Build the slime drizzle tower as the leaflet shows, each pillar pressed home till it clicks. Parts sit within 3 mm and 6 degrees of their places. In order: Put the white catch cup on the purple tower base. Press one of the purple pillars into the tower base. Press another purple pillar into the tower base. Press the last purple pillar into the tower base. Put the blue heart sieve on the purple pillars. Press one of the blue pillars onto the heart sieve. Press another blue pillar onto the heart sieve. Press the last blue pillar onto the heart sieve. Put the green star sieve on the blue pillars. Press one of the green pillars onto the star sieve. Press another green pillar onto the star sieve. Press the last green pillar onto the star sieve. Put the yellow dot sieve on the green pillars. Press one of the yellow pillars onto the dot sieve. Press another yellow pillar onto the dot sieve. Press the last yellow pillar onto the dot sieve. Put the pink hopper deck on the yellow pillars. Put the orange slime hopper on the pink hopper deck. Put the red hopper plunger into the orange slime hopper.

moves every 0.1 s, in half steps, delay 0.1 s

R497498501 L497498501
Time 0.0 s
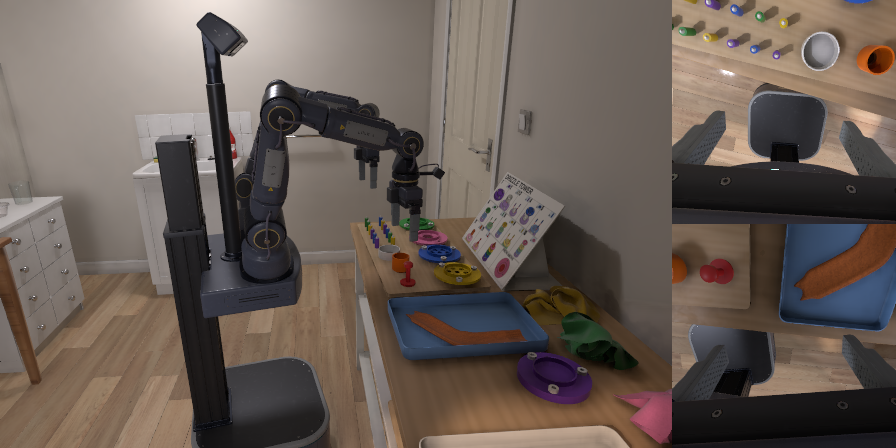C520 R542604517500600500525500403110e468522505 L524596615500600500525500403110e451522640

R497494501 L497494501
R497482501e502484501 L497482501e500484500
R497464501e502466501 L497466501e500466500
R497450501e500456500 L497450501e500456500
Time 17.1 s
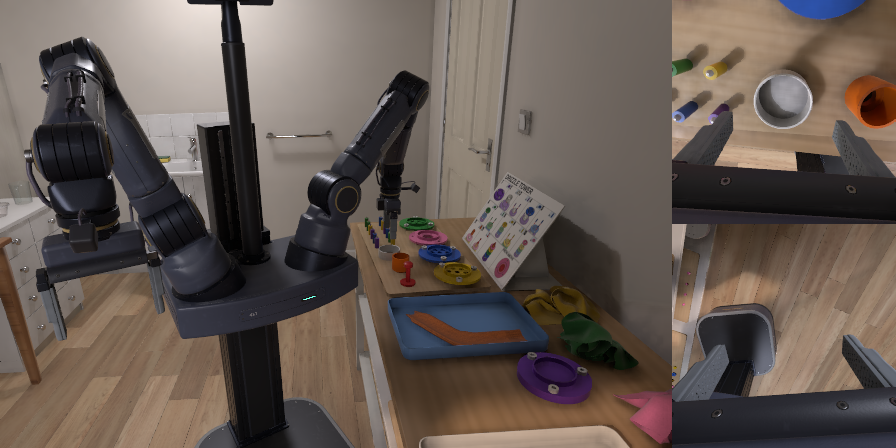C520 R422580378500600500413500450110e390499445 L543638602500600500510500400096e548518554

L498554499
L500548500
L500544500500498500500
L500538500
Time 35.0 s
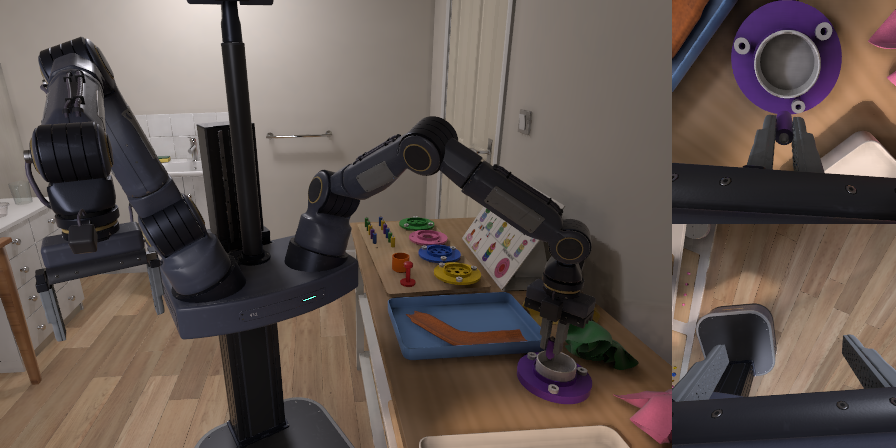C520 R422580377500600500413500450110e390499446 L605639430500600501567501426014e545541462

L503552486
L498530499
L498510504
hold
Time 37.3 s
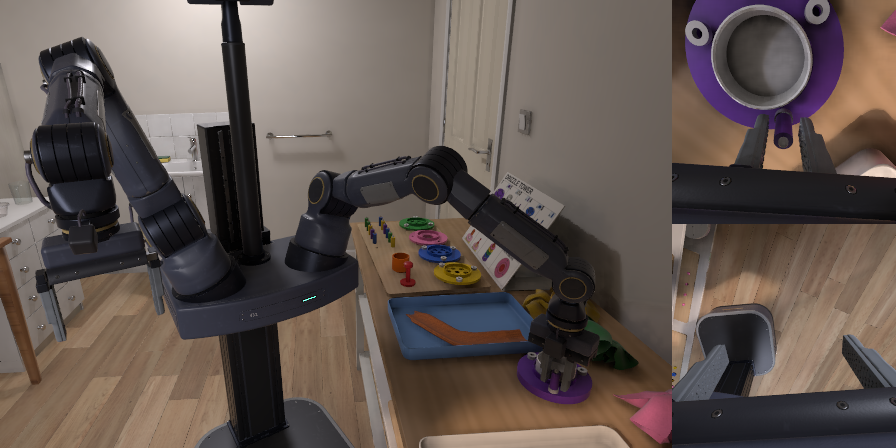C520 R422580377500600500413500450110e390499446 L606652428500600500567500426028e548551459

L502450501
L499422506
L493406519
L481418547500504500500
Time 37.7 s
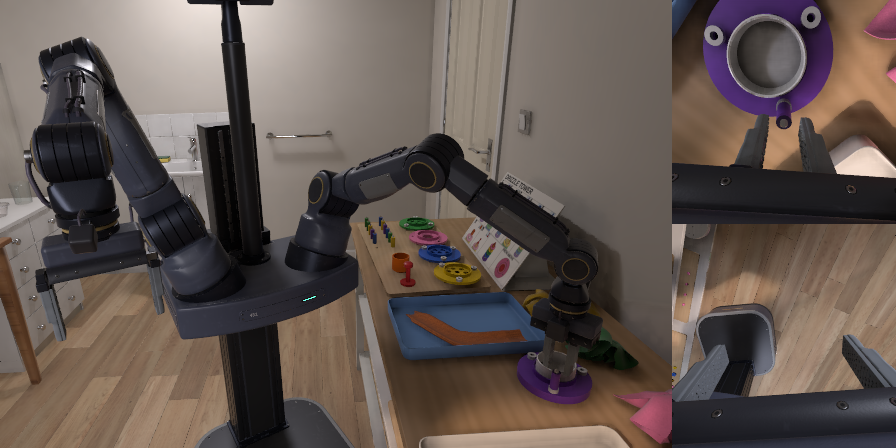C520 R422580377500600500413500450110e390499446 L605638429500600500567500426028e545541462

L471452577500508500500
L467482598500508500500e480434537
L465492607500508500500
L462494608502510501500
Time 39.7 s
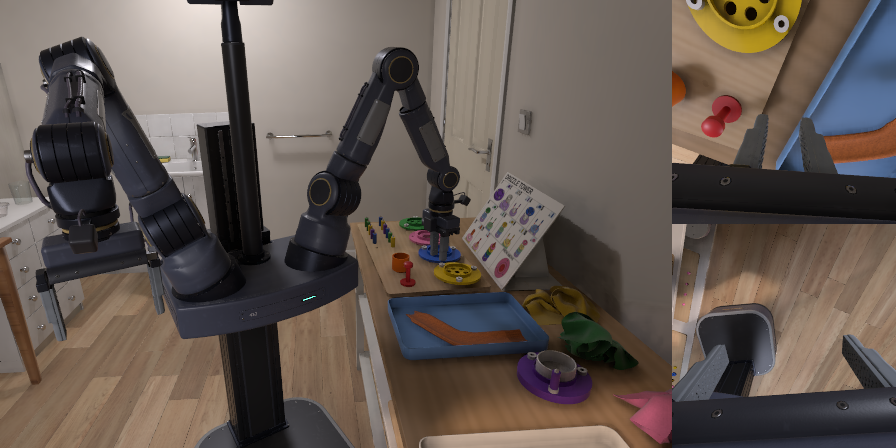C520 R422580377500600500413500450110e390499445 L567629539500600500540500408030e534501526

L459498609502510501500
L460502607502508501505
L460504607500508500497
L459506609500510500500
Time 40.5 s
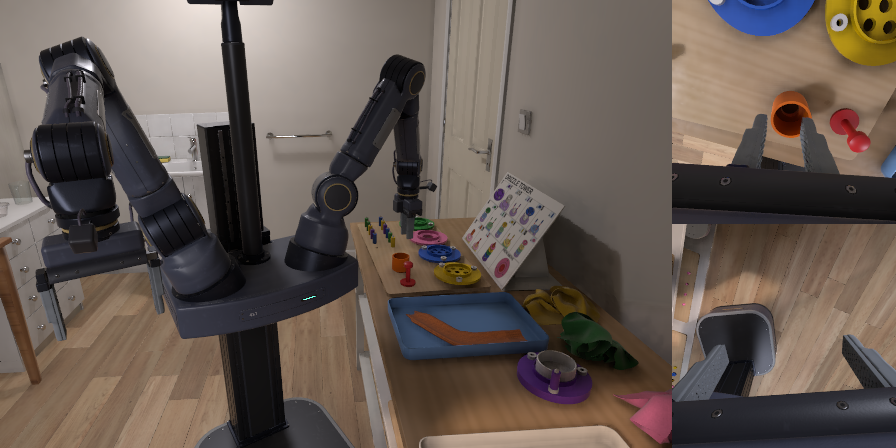C520 R422580377500600500413500450110e390499445 L552631584500600500528500404032e543509540

L461506610501510498500
L463506607501508498504
L463506611502508501500
L464508609502510501500
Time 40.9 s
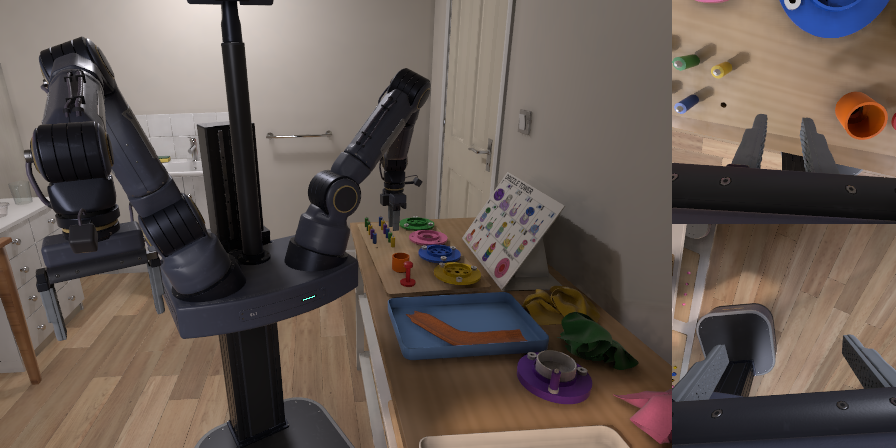C520 R422580377500600500413500450110e390499445 L544633608500600500521500402032e548519553

L463508607500510500500
L459508609500508500500e502558572
L460508607503508499500e496560572
L460516603503508499500
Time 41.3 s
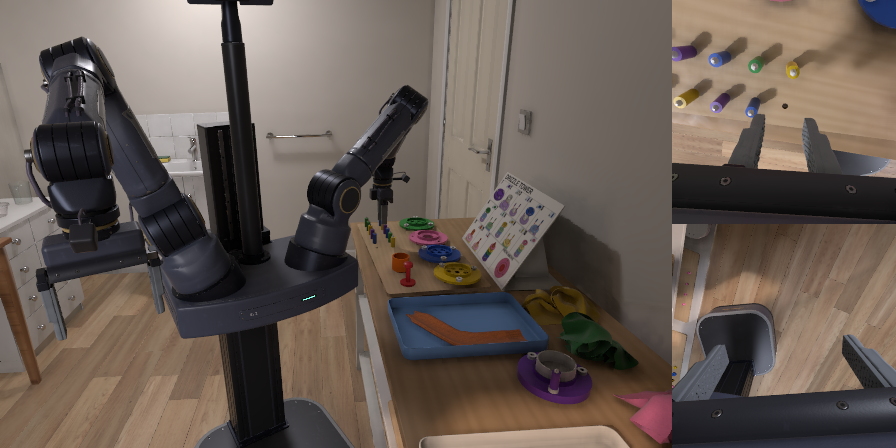C520 R422580378500600500413500450110e390499445 L536635630500600500515500401036e549531568

L465524594501508498500
L475536568500506500500
L485548539502504501503
L496542513
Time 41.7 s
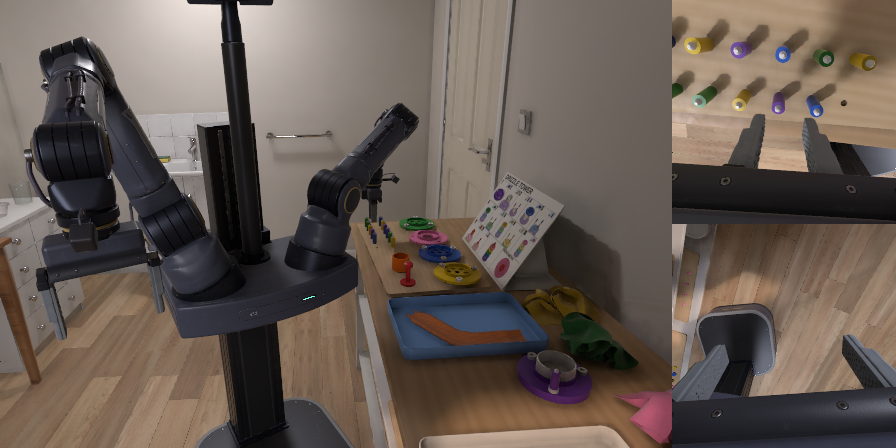C520 R421580378500600500413500450110e390499445 L531642645500600499510499401036e545543581

L499522502
hold
L498498499501500498503
L500498500501500498495
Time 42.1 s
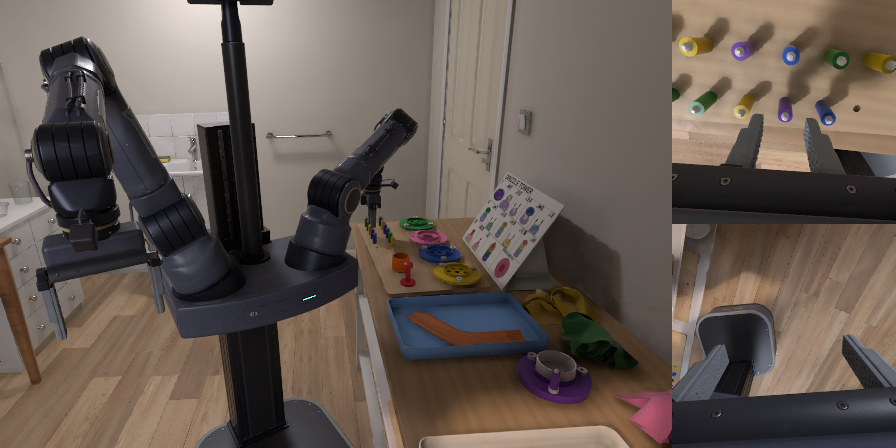C520 R422580378500600500413500450110e390499445 L531645646500600500510500400039e545544582

hold
hold
hold
hold
L500522500
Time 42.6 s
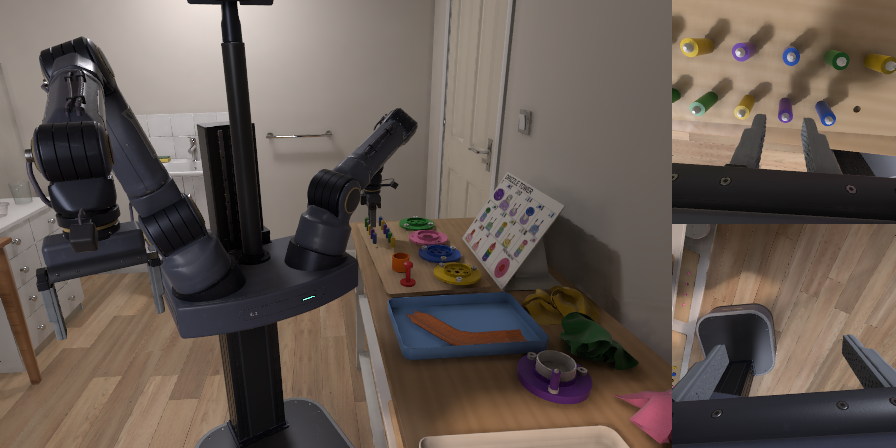C520 R422580378500600500413500450110e390499445 L531645646500600500510500400034e545544582

L501542498
L501548498
L500540500
L500524500
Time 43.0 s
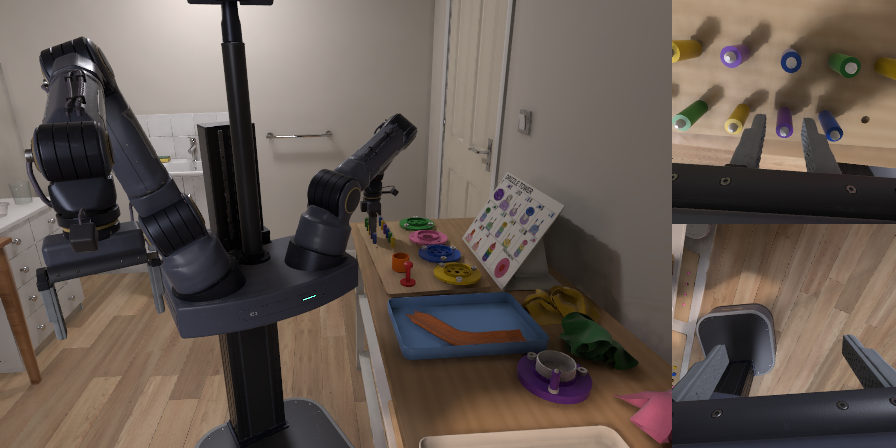C520 R422580378500600500413500450110e390499445 L531654646500600500510500400034e545549584

hold
L498500499500500500500
L498498499500500500466
hold
hold
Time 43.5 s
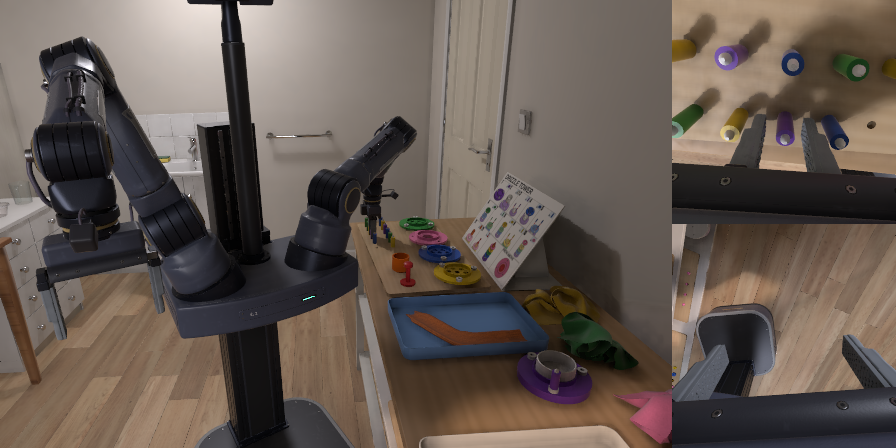C520 R422580378500600500413500450110e390499445 L531655646500600500510500400034e545550584

hold
hold
hold
L500494500
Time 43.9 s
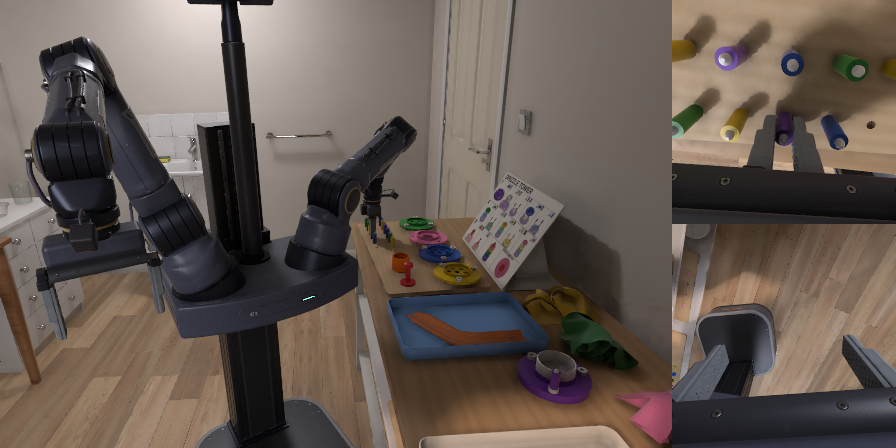C520 R422580378500600500413500450110e390499445 L531655646500600500510500400014e545550584

L501468498
L503436495
L510414480
L518412460
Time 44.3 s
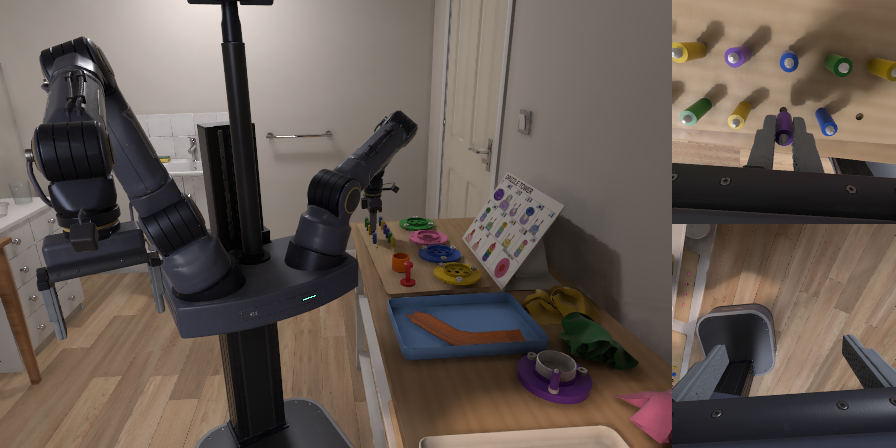C520 R422580378500600500413500450110e390499445 L532644644500600501510501401014e546542580

L530440430
L542470407e527444428
L549492392
L551498389
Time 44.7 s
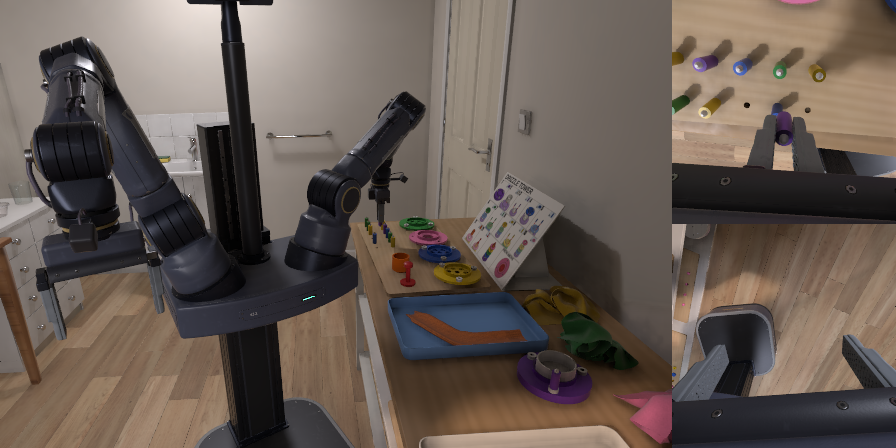C520 R422580378500600500413500450110e390499445 L540636627500600501510501400014e550529566

L550500391
L550500395
L550500395
L547498396
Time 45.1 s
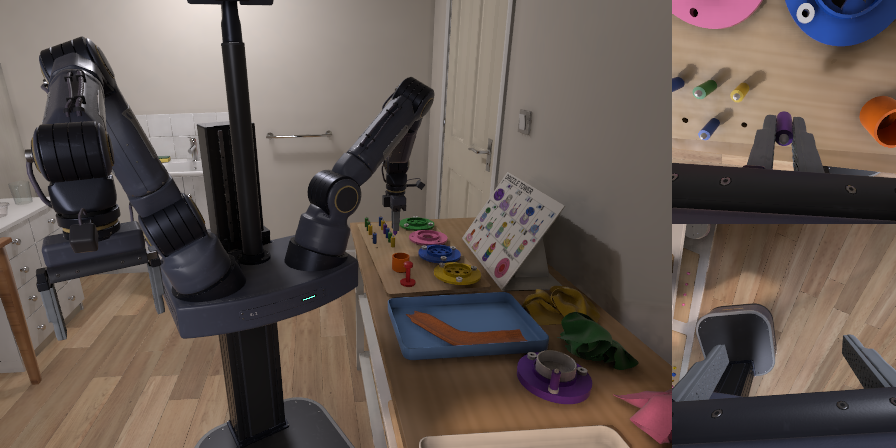C520 R422580377500600500413500450110e390499445 L551636604500600501510501401014e551520551

L549500392
L549502392
L549502397
L550498395
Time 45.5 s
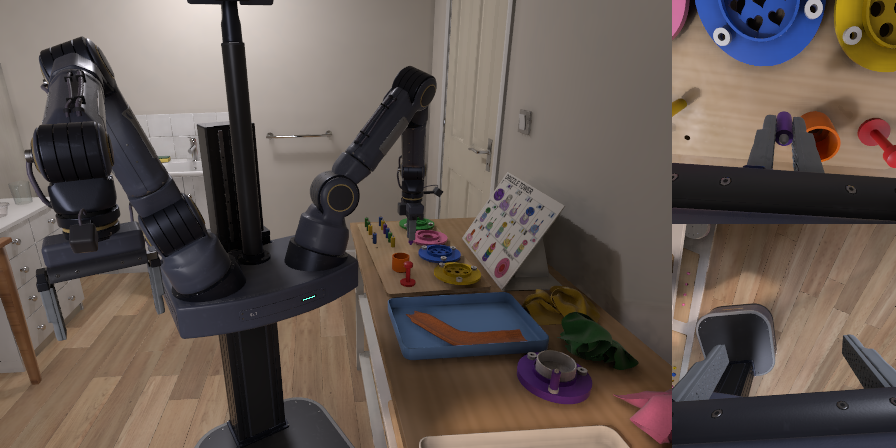C520 R422580377500600500413500450110e390499445 L561636582500600501510501400014e549513539

L549498397
L547500396
L548500399e502494445
L549500397
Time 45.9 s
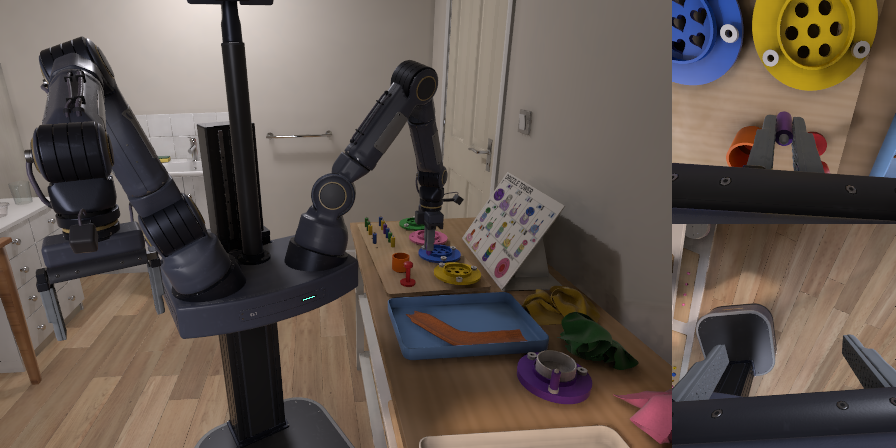C520 R422580377500600500413500450110e390499445 L571636560500600501510501400014e547510528

L551500393
L547500396
L547500396
L549502397
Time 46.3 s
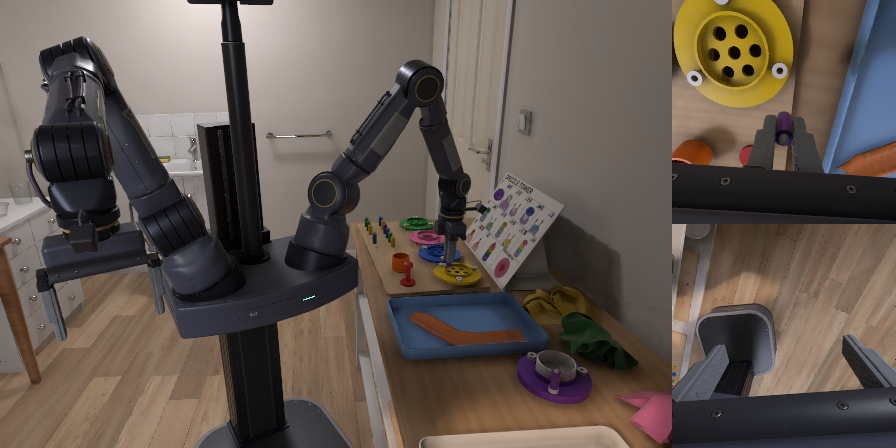C520 R422580377500600500413500450110e390499445 L582637537500600501510501401014e548511516

L549502397
L551500393
L547496396
L547496396
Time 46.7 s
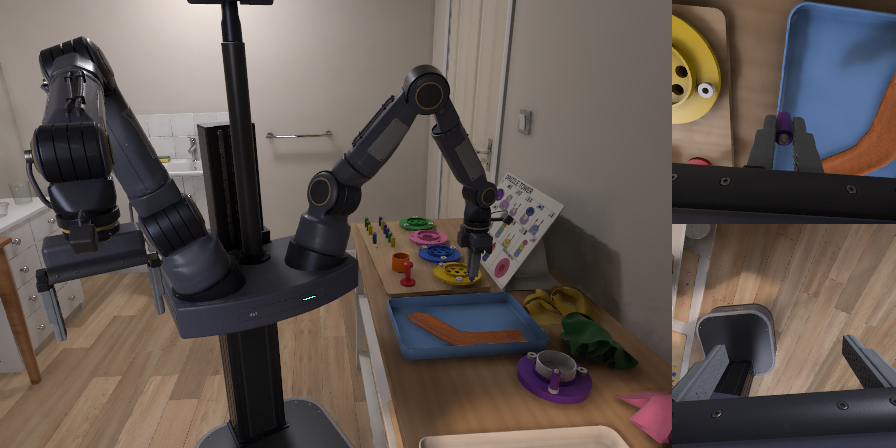C520 R422580377500600500413500450110e390499445 L593637515500600501510501400014e549514502

L549494397
L552494396e502532434
L552496392e502536432
L546500393e505540440
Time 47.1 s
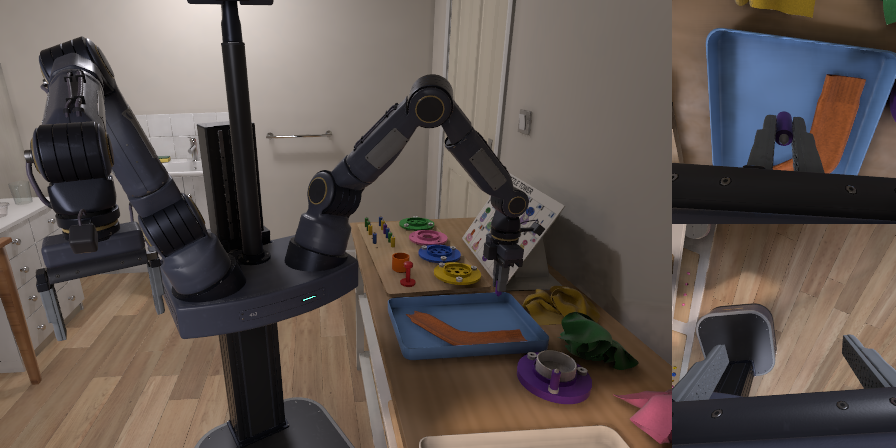C520 R422580377500600500413500450110e390499445 L603636492500600501510501401014e550520488

L546500393e507544445
L551500393e511552447
L552498396e513556451
L552500396
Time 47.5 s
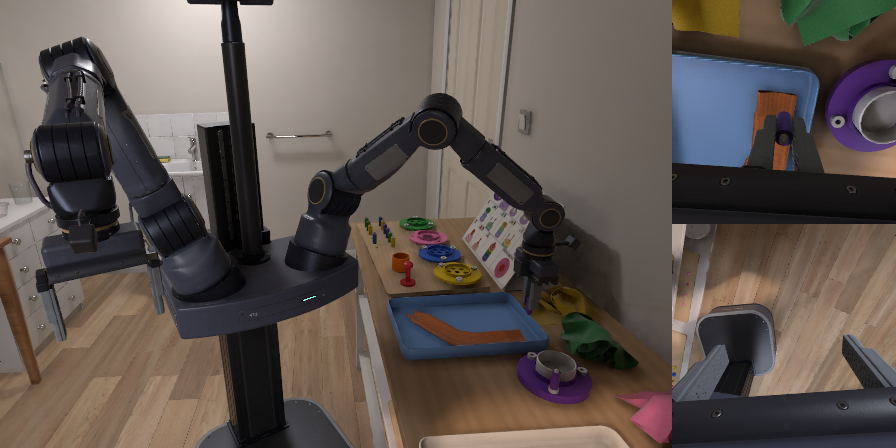C520 R422580377500600500413500450110e390499446 L614636470500600501510501401014e551530477

L550500395
L547504401
L544514408
L538526423
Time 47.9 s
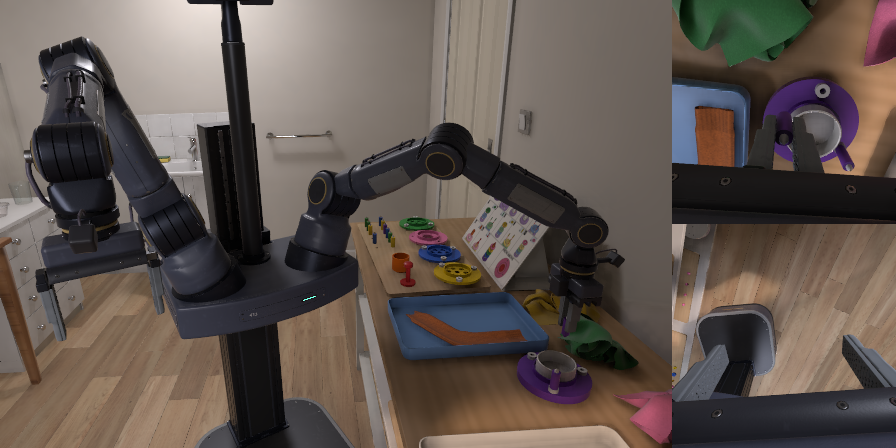C520 R422580377500600500413500450110e390499446 L624638448500600501510501400014e556546470

L525540450
L513544478
L505530494
hold
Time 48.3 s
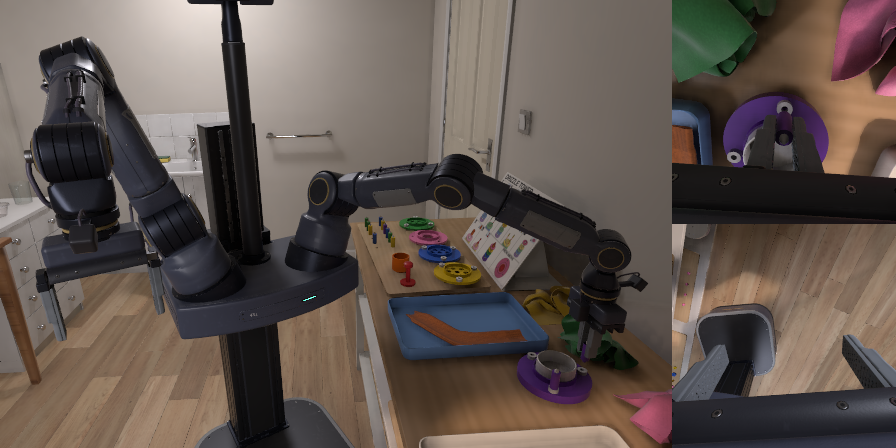C520 R422580377500600500413500450110e390499446 L627646441500600501510501401014e560558469

hold
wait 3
L498498504
hold
hold
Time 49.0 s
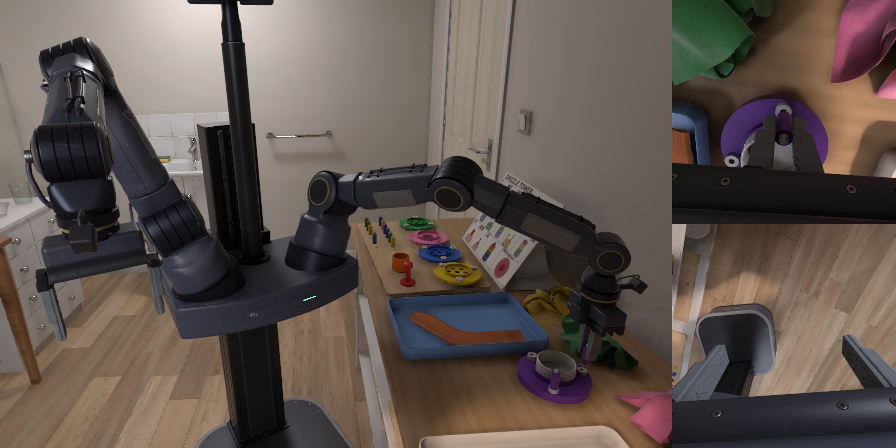C520 R422580377500600500413500450110e390499446 L627646441500600500510500400014e560558469

hold
L496508500
L493518501
L493522501
L496518500
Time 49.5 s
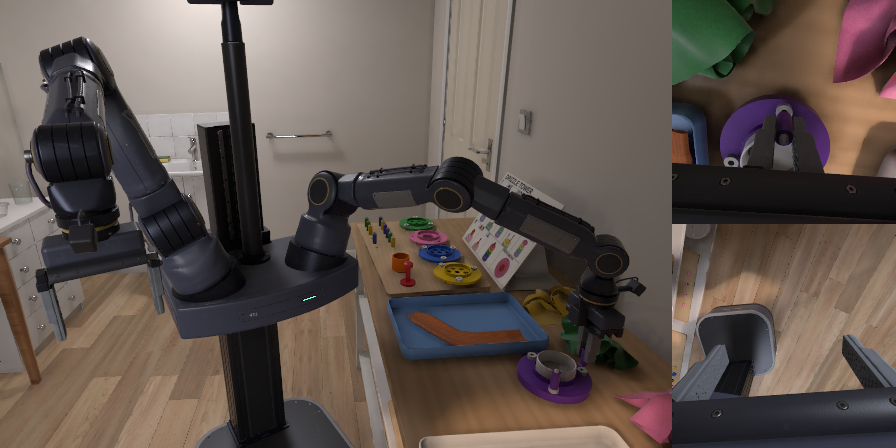C520 R422580377500600500413500450110e390499446 L627648441500600501510501401014e560559468

L497516501
L497516501
hold
L497508501
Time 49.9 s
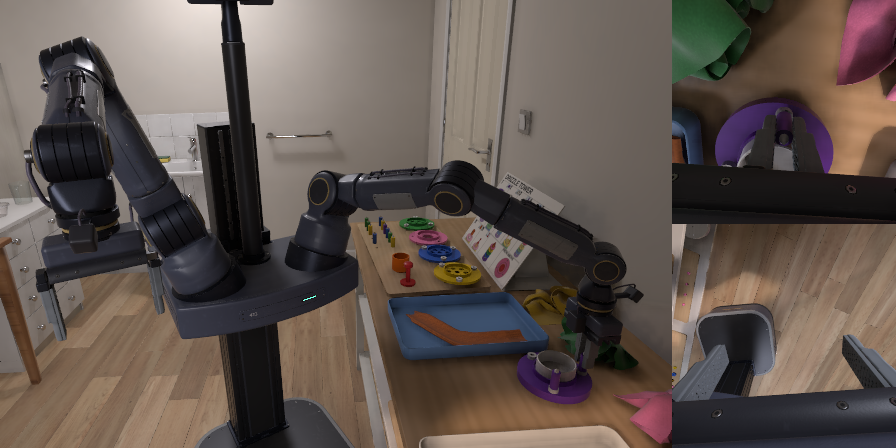C520 R422580377500600500413500450110e390499446 L627651441500600500510500400014e560561468

hold
hold
L497508501499500502514
hold
hold
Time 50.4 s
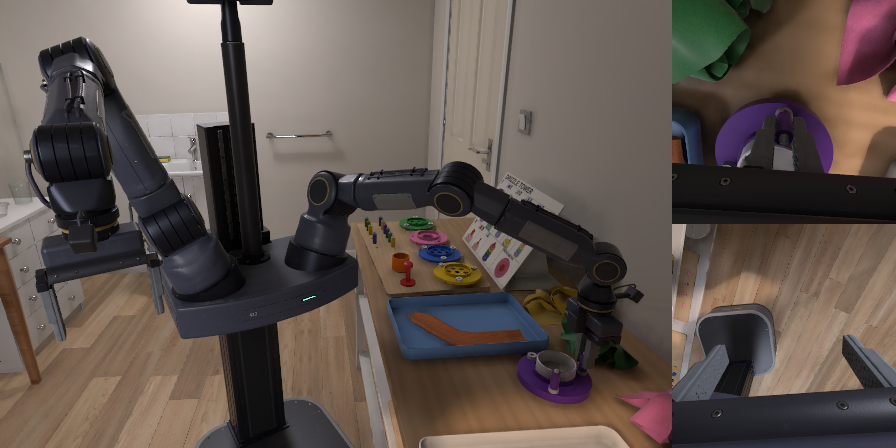C520 R421580377500600500413500450110e390499445 L627651441500600500510500400014e560561468

hold
hold
hold
L498480504
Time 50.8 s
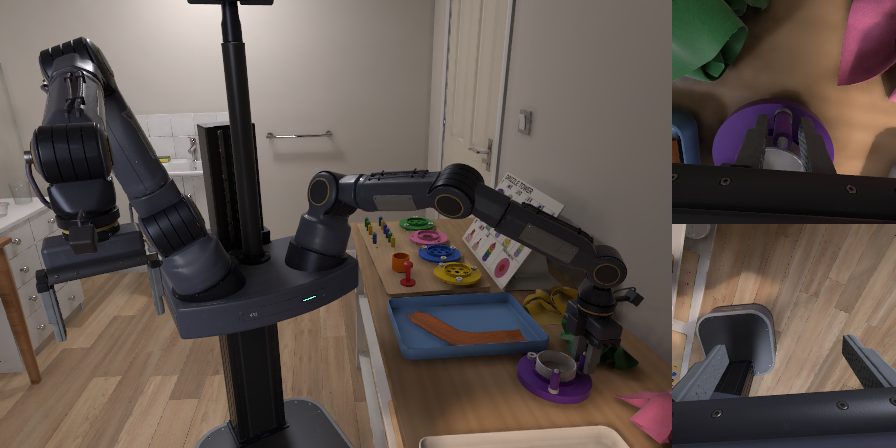C520 R422580377500600500413500450110e390499446 L627653441500600500510500400028e560562468

L498452504
L496426509
L489408522e478430505
L481418547500504500500e472418511
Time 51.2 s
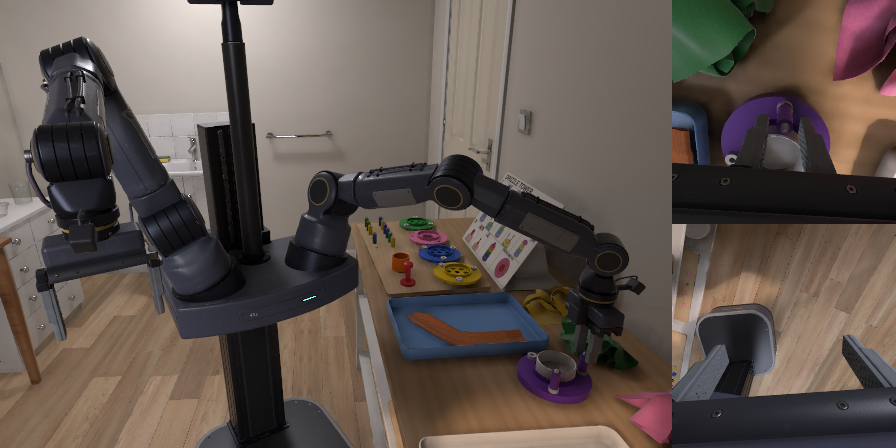C520 R422580377500600500413500450110e390499446 L626642442500600500510500400028e558551469

L471454577500508500500e475420519
L463484598500512500500
L460496603500512500500
L457500606500514500500
